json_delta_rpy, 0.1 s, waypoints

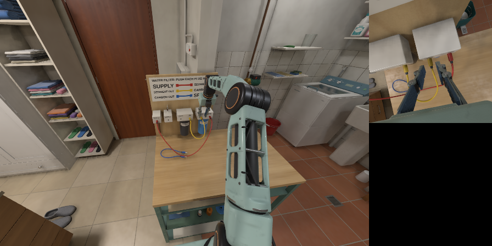R 737 -123 277, 33 0 -94, 0 -100 0, 34. Base. Head -9 35. Camera 7 122 743, 80 -12 -58, -15 -99 0

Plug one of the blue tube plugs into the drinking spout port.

{"arm": {"position": {"x": -7.7, "y": 3.2, "z": 3.6}, "rotation": {"roll": 0.0, "pitch": 0.0, "yaw": -3.0}}, "base": {"forward": 0.1, "left": 0.1, "turn_left": 0.0}, "head": {"pan": 0.1, "tilt": -0.9}}
